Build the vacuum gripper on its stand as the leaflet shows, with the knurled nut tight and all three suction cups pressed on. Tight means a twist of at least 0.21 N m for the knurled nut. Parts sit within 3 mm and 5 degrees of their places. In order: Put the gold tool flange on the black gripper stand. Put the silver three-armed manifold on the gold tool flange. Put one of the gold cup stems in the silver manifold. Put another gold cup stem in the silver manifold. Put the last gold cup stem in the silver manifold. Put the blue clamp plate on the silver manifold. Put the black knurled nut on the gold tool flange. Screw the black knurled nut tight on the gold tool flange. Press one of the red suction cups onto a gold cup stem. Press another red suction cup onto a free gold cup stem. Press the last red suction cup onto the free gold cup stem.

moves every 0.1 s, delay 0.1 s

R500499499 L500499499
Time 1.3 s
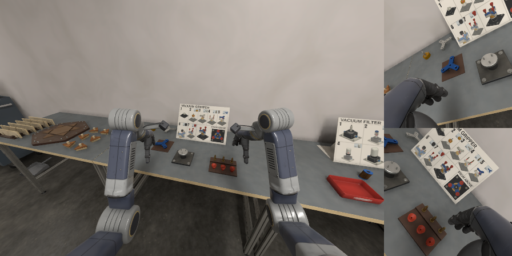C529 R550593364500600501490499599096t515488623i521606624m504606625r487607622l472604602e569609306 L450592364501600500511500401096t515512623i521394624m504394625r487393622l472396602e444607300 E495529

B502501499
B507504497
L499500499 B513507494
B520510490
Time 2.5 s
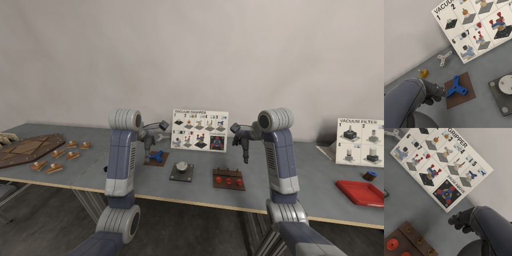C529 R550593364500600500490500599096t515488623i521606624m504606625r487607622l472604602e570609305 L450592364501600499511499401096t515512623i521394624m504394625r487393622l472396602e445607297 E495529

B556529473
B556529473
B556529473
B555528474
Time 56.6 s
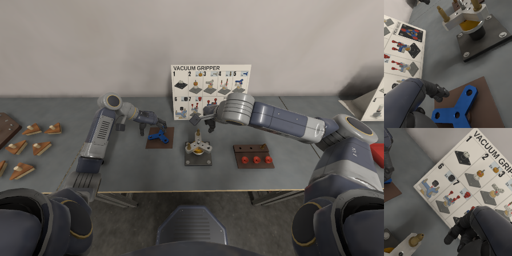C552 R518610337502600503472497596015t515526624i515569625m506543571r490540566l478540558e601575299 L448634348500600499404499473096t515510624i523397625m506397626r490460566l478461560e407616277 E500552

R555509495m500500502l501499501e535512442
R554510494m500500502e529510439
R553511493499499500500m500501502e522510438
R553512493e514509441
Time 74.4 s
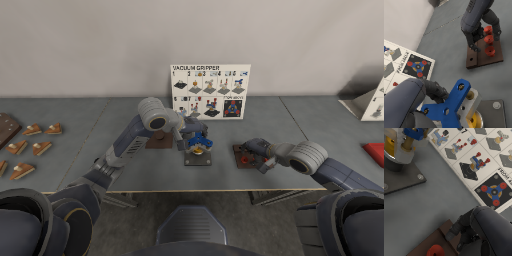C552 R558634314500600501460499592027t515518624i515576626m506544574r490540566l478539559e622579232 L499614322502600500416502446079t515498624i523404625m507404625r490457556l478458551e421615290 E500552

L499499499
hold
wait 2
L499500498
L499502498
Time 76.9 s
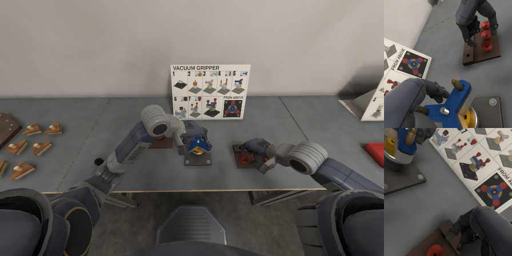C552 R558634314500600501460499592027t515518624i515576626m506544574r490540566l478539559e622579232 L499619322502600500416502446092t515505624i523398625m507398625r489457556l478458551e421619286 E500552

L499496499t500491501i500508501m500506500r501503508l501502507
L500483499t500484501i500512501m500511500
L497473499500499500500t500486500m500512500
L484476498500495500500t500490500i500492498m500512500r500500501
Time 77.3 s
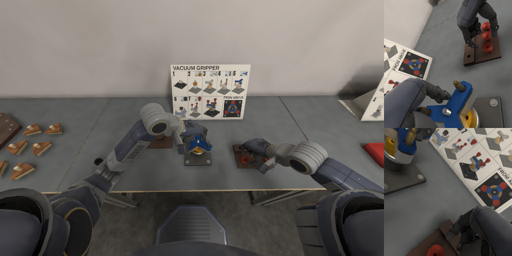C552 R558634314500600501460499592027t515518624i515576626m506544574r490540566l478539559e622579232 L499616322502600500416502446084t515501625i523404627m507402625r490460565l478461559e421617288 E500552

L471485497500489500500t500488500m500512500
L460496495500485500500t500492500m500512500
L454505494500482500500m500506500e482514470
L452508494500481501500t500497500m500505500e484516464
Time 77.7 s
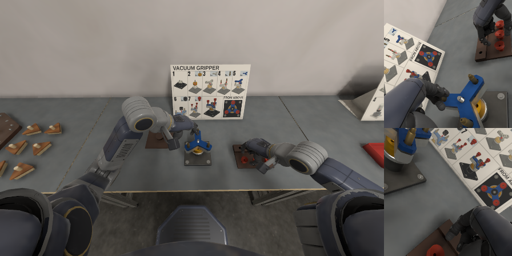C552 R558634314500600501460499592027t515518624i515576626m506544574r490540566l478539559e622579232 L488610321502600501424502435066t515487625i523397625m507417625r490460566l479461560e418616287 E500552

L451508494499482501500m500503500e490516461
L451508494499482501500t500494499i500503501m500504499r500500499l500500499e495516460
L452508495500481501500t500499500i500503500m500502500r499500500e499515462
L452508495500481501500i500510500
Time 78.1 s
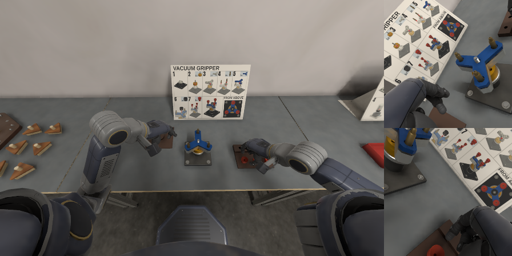C552 R558634314500600501460499592027t515518624i515576626m506544574r490540566l478539559e622579232 L467613319502600500446501416059t515484624i523398625m506422625r490460566l479461560e413624269 E500552

L451508495499482501500r500500501
L450508496499482501500l501500500
L450508496500481501500i501507499
L452508495500481501500i501510500
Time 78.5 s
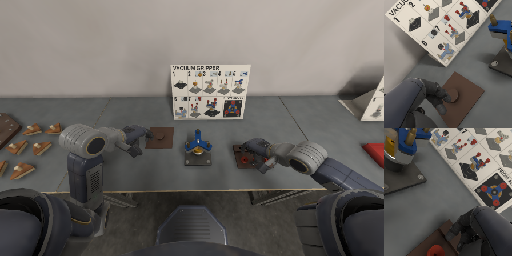C552 R558634314500600501460499592027t515518624i515576626m506544574r490540566l478539559e622579232 L446617317501600500472501404054t515484624i523408626m506423625r490460566l478461559e417630254 E500552

L453508495500482500500i500511500
L453510496500482500500t500498500i499500500m500501500
L452512496499481501500t501485498i499503500m500507499r500500498l500500499e510503488
L452513496499481501500t500499500i500504500m500499500r500500499l500501500
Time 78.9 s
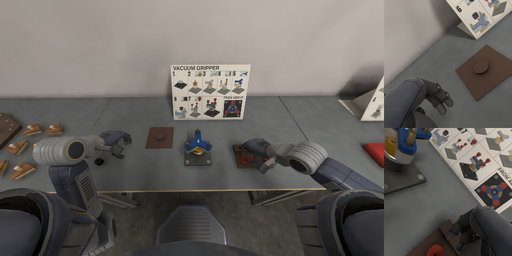C552 R558634314500600501460499592027t515518624i515576626m506544574r490540566l478539559e622579233 L422621315502600501504501400048t515483624i523417626m506423625r490460566l479461559e426633244 E500552

L452513495500482501500t500503500i501504500m500498500
L453513495500482501500t499507501i501500500r500500501l500500501
L454513496500482500500t500504500i500502500
L457515497500483500500
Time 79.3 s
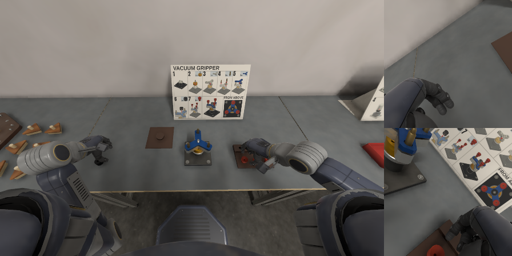C552 R559634314500600501460499592027t515518624i515576626m506544574r490540566l478539559e622579233 L404627313501600500528500404046t515482624i524420626m506423625r490460566l479461559e429634242 E500552

L463516497500484501500
L475516497500488501500
L486514498500492501500
L495507499500496501500
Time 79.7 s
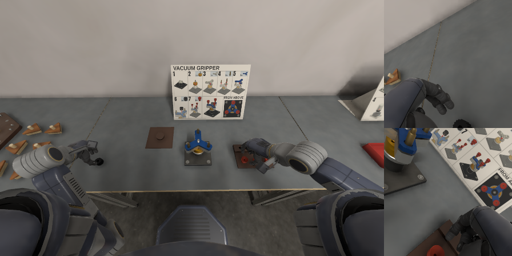C552 R559634314500600501460499592027t515518624i515576626m506544574r490540566l478539559e622579233 L388634312501600500549499413046t515484624i524423626m506423625r490460566l479461560e431634242 E500552

hold
hold
L500500499
L500502499
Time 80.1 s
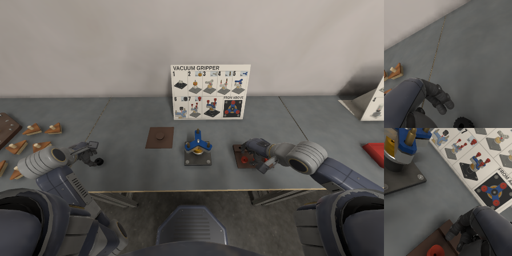C552 R558634314500600501460499592027t515518624i515576626m506544574r490540566l478539559e622579233 L387636312501600500552500415046t515484624i524423626m506423625r490460566l479461560e433635242 E500552

L502508500
L503514500500499499500
L503516499
L501514498
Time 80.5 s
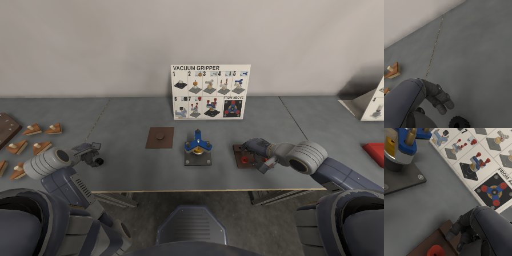C552 R559634314500600501460499592027t515518624i515576626m506544574r490540566l478539559e622579233 L387639312501600500553499415046t515484624i524423626m506423625r490460566l479461560e437635242 E500552

L500508499
hold
L499500499
hold
Lt500495500i500506500m500505500
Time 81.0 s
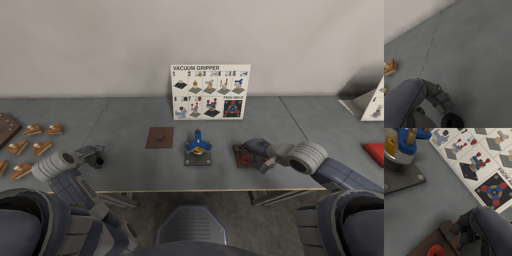C552 R559634314500600501460499592027t515518624i515576626m506544574r490540566l478539559e622579233 L388643312501600500553499415046t515484624i524423626m506423625r490460566l479461560e441636241 E500552

L499500499
Lt500495500i500506500m500505500
L499500500t500496500i500506500m500505500
Lt500496500i500506500m500505500
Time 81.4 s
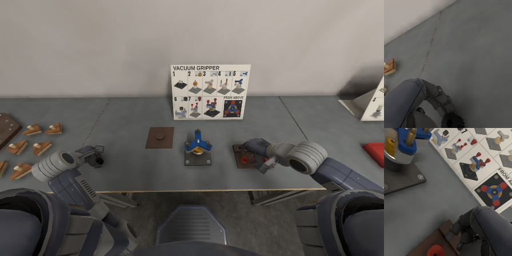C552 R558634314500600501460499592027t515518624i515576626m506544574r490540566l478539559e622579233 L387643312501600500553499415036t515479624i524429626m506428625r490460566l479461560e441636241 E500552

Lt500496500i500506500m500505500
Lt500496500i500506500m500505500
Lt500496500i500507499m500505500
Lt500501500i500501499m500505500
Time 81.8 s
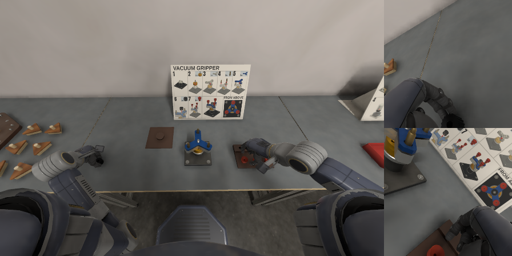C552 R559634314500600501460499592027t515518624i515576626m506544574r490540566l478539559e622579233 L387643312501600500553499415027t515476625i524435626m506434625r490460566l479461560e440636241 E500552

L499497499t500494499i499504499m500502499
L499495499t501485496i499507498m500504498r500500497l500500498
L500492499t502478494i499510497m499506497l501500497
L501489499t502484496i499508498m499506498r500500497
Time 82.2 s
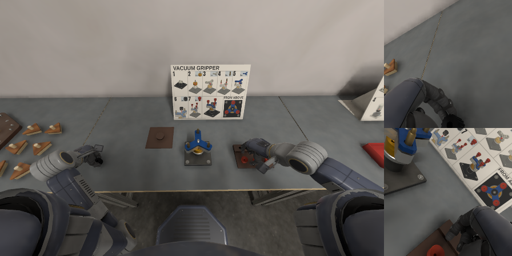C552 R559634314500600501460499592027t515518624i515576626m506544574r490540566l478539559e622579233 L387642312501600500553499415024t515475624i524436626m507435625r490460565l479461559e439635241 E500552

L500488499t502484496i498509497m500507497r500500497l501499497
L499490499r500500497
Lr500500497l500500498
Lr500500497l500500498
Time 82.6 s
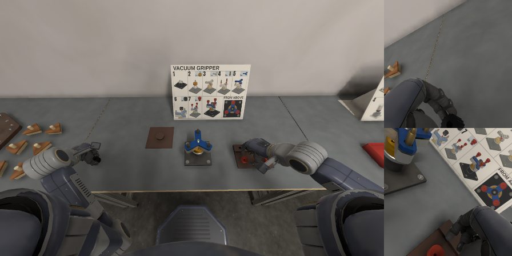C552 R559634314500600501460499592027t515518624i515576626m506544574r490540566l478539559e622579233 L387638312501600500553499415024t515474624i524436625m507435625r490460561l479460555e435635242 E500552

hold
L500499499r500499497l500499498
L502497499
L511488500e494499498
L522479501r499499499l500499498e489498500
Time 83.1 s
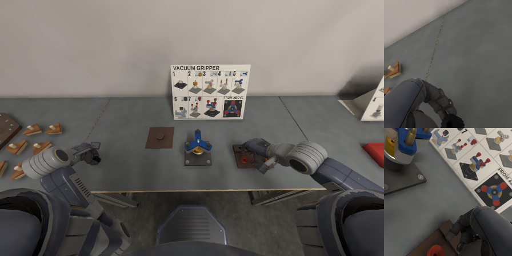C552 R559634314500600501460499592027t515518624i515576626m506544574r490540566l478539559e622579233 L388637312501600500553499415024t515474624i524436625m507435625r491459558l479459553e435635242 E500552

L534474503e486498504
L543472505t502482495i499510497m499507497e482497508
L546474505t502480494i499511497m499508497r500499499e477495513
L543477504t503478493i498512496m499509496e474493517
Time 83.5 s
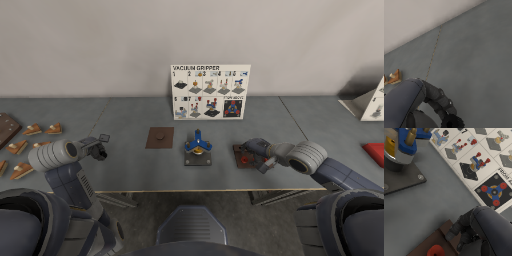C552 R558634314500600501460499592027t515518624i515576626m506544574r490540566l478539559e622579233 L402627314501600500553500415024t515474624i524436625m506436625r490459557l478458551e429634243 E500552

L531484503r500498499
L520490501
L515493501t502479494i498513496
L516488505502501500500e463484511
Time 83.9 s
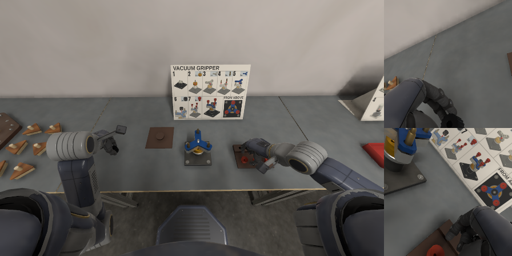C552 R559634314500600501460499592027t515518624i515576626m506544574r490540566l478539559e622579232 L416619316501600500553500415023t515474624i524436626m506436625r490457556l478458551e421631250 E500552

L516490503501500500500e432465505
L513496497498499499500e433457504
L516496497e446455513
L523491500e451444530
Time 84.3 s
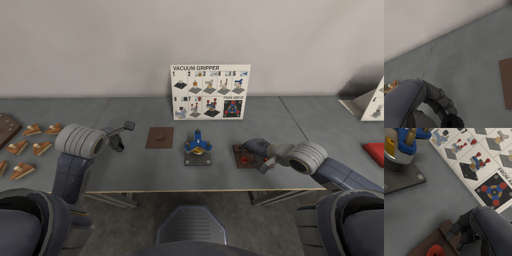C552 R559634314500600501460499592027t515518624i515576626m506544574r490540566l478539559e622579232 L424616317501600500553499415023t515474624i524437626m506436624r490457556l478458551e394614255 E500552

L529489502e460434543
L532488503e475432551
L539485504e494427563
L547482505e514424571
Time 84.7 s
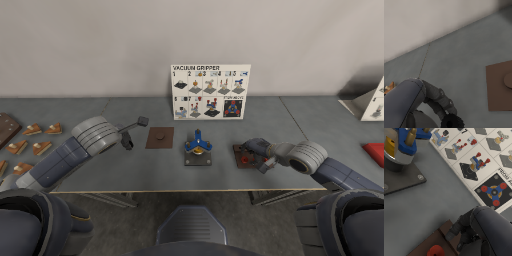C552 R559634314500600501460499592027t515518624i515576626m506544574r490540566l478539559e622579233 L435612318501600500553500415023t515474624i524436626m506436624r490457556l478458551e382592270 E500552

L552482506e533431569
Re500500500 L555483506499499499500e547443560
L556484505e554450548
L554487505e555451536
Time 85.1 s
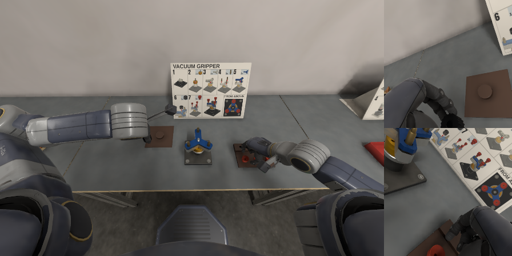C552 R558632314500600501460499592027t515518624i515576626m506544574r490540566l478539559e622578232 L457603321501600499554499416023t515474624i524436626m506436624r490457556l478458551e394561300 E500552

L553490504e555455526
L553490505e556455516
L553494505e556467511
L552499505e554487510
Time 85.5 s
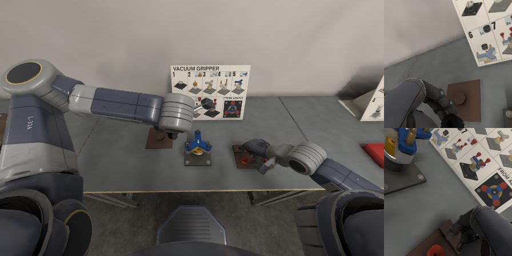C552 R558634314500600501460499592027t515518624i515576626m506544574r490540566l478539559e622579232 L484600324501600499554499416023t515474624i524436626m506436624r490457556l478458551e425539314 E500552

L545510504e548495507
L536519503500500500500e540500504
L522521501e526506503
L509520499500500499500e512510503
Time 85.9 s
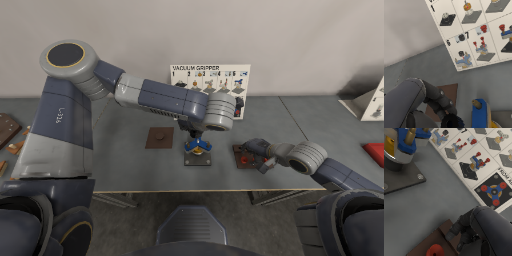C552 R558634314500600501460499592027t515518624i515576626m506544574r490540566l478539559e621579232 L501604326500600499554499416023t515474624i524436626m506436624r490457556l478458551e440538316 E500552

L501512499
L499504499
hold
hold
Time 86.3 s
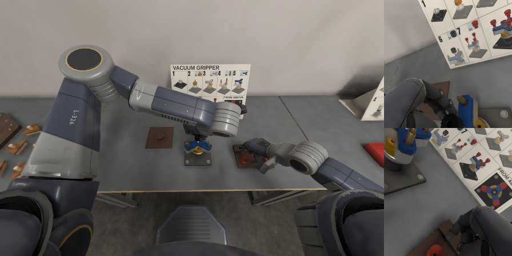C552 R558633314500600501460499592027t515518624i515576626m506544574r490540566l478539559e622578232 L504609326501600499554498416023t515474624i524436626m506436624r490457556l478458551e444540317 E500552

L499502499
L499505499
L499505499m501508498
L499505499
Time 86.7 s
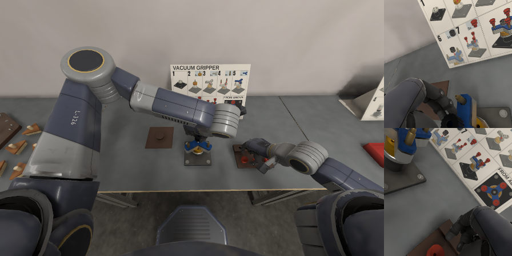C552 R558633314500600501460499592027t515518624i515576626m506544574r490540566l478539559e622578232 L504611326501600499554498416023t515474624i524436626m506436624r490457556l478458551e444541317 E500552

L499505499
L499504499
L499502498
hold
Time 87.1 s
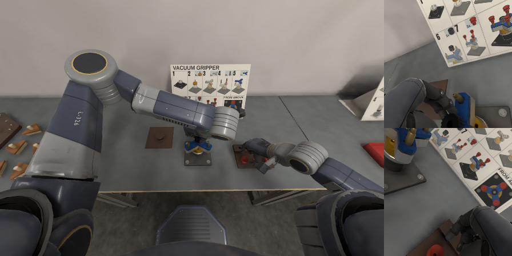C552 R558633314500600501460499592027t515518624i515576626m506544574r490540566l478539559e622578232 L504613326501600499554498416023t515474624i524436626m507435625r490457556l478458551e444542317 E500552

hold
hold
L499500498501508500500
L499500497501518500500
L499500498501532500500e474491496
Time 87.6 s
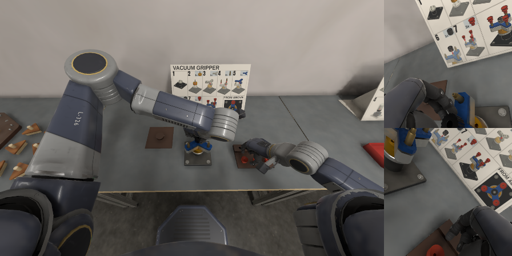C552 R558633314500600501460499592027t515518624i515576626m506544574r490540566l478539559e622578232 L504613326501600499550499414023t515474624i524436626m507435625r490457556l478458551e444542317 E500552

L499500498500546500500e458489493
L499500498500552500500e447493489
L499500498500552499500t503479494i497514496m499509496e444498485
L499500498500551499500e446501482
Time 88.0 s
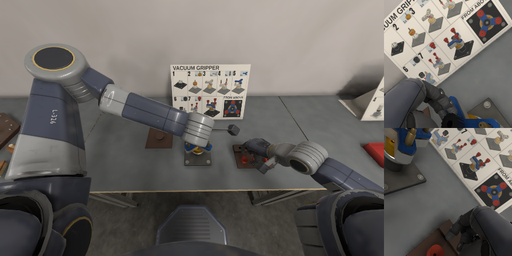C552 R558633314500600501460499592027t515518624i515576626m506544574r490540566l478539559e622578232 L504613326500600500491500400023t515473624i524436626m507435625r490457556l478458551e428538314 E500552

L499500498499549500500e456497481
L499500498499543500500e470494483
L499500498500536499500e480498488
L498500498500532499500e484508494
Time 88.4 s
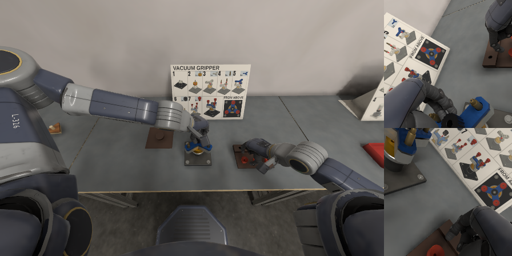C552 R558634314500600501460499592027t515518624i515576626m506544574r490540566l478539559e622579232 L504613325499600499427499431023t516473624i524436626m506435625r490457556l478458551e410537306 E500552

L499500499500531500500e486522499
L499500499500531500500e487543503
L499500499499532499500e491551505
L499500499499534500500t501479493
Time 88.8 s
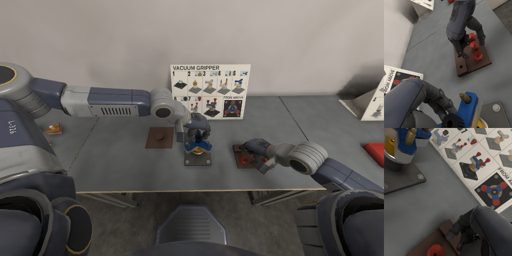C552 R558633314500600501460499592027t515518624i515576626m506544574r490540566l478539559e622579232 L504613325499600500404499473023t516473624i524436626m506436625r490457556l478458551e403546305 E500552

L499500499500540500500
L499500499500545500500e523529514
L498500499500549500500e533518517
L498500499501552500500e542509519
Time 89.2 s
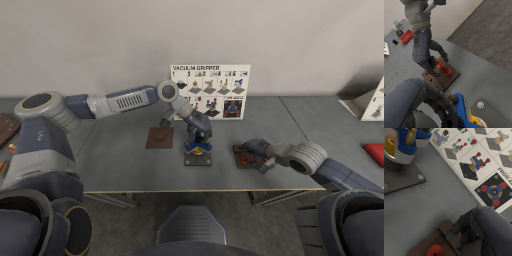C552 R558634314500600501460499592027t515518624i515576626m506544574r490540566l478539559e622579232 L504613325500600499405500531023t516473624i524436626m506436625r490457556l478458551e408563310 E500552

L499500499501553500500e548502518
L499500499501551500500t500479494i498515495e549498515
L499500499500533500500
L499500499500512501500
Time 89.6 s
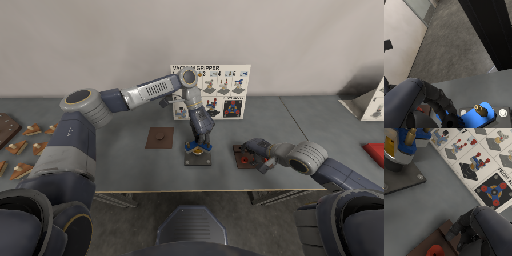C552 R558634314500600501460499592027t515518624i515576626m506544574r490540566l478539559e622579232 L503614325500600500454500589023t516473624i524436626m506436625r490457556l478458551e427565317 E500552

hold
hold
L499500499501500500500
hold
